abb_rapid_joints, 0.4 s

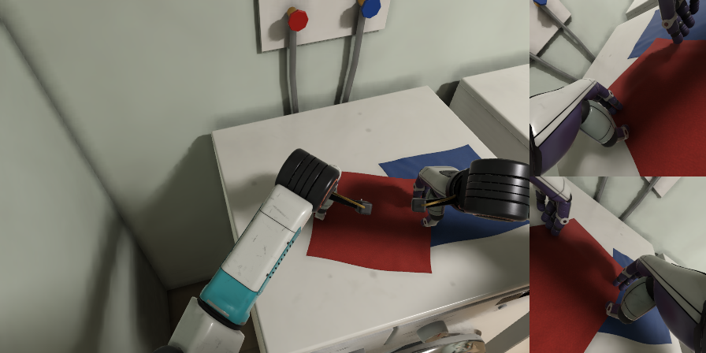R joints 65 47 -67 120 36 -94 79, 525 -167 35, 0 0 -100, 96 -29 0, 31, tips 15 25 122, 21 71 123, 4 71 123, -12 71 120, -28 73 107. L joints 58 21 -52 92 42 -75 18, 603 -3 15, 0 0 -100, -83 56 0, 31, tips 14 -25 122, 21 -71 123, 3 -71 123, -12 -71 120, -27 -72 107. Torso joints 351. Camera 210 194 608, 64 -13 -76, -26 -97 -5
T_ROB_R: MoveAbsJ [65.5,47.4,-67.3,120.1,36.1,-94.0,79.4], vmax, fine, tool0;
T_ROB_R: g_MoveTo 31.4;
T_ROB_R: Set_thumb [15.3,24.5,121.9];
T_ROB_R: Set_index [21.2,70.9,122.9];
T_ROB_R: Set_middle [4.1,71.0,122.6];
T_ROB_R: Set_ring [-12.4,71.4,119.8];
T_ROB_R: Set_little [-27.6,73.2,107.5];
T_ROB_L: MoveAbsJ [58.0,20.7,-51.7,92.1,42.4,-74.9,18.3], vmax, fine, tool0;
T_ROB_L: g_MoveTo 31.0;
T_ROB_L: Set_thumb [14.4,-24.8,122.0];
T_ROB_L: Set_index [21.2,-70.9,122.9];
T_ROB_L: Set_middle [3.4,-70.8,123.1];
T_ROB_L: Set_ring [-12.4,-71.5,119.7];
T_ROB_L: Set_little [-27.0,-71.8,107.4];
Set_torso [351.3];

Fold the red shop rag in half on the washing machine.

T_ROB_R: MoveAbsJ [65.5,47.4,-67.3,119.9,36.1,-93.9,79.2], vmax, fine, tool0;
T_ROB_R: g_MoveTo 31.6;
T_ROB_R: Set_thumb [15.4,24.2,122.0];
T_ROB_R: Set_index [21.2,71.1,122.9];
T_ROB_R: Set_middle [4.1,71.5,122.8];
T_ROB_R: Set_ring [-12.4,71.3,119.8];
T_ROB_R: Set_little [-27.7,73.3,107.5];
T_ROB_L: MoveAbsJ [57.7,20.8,-51.8,91.8,42.3,-74.6,18.3], vmax, fine, tool0;
T_ROB_L: g_MoveTo 20.2;
T_ROB_L: Set_thumb [15.2,-30.5,122.0];
T_ROB_L: Set_index [21.2,-65.1,122.9];
T_ROB_L: Set_middle [4.4,-64.6,123.1];
T_ROB_L: Set_ring [-12.4,-62.7,119.7];
T_ROB_L: Set_little [-27.9,-63.1,107.4];
